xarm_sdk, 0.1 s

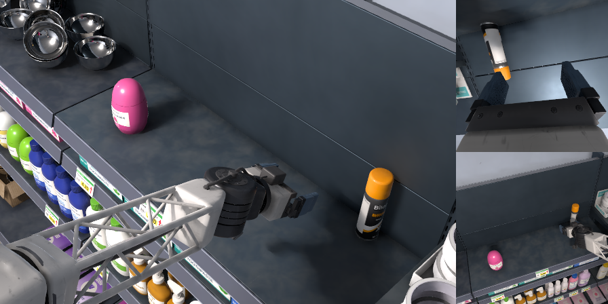R 688 97 135, 91 0 -42, 0 100 0, 94. Camera 43 -407 956, 51 54 -67, 74 -68 2
arm.set_servo_cartesian([688.5, 96.7, 135.4, 180.0, 65.0, 179.8])
arm.set_gripper_position(850)

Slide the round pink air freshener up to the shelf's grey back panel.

arm.set_servo_cartesian([671.4, 150.0, 135.5, 179.8, 64.9, 179.8])
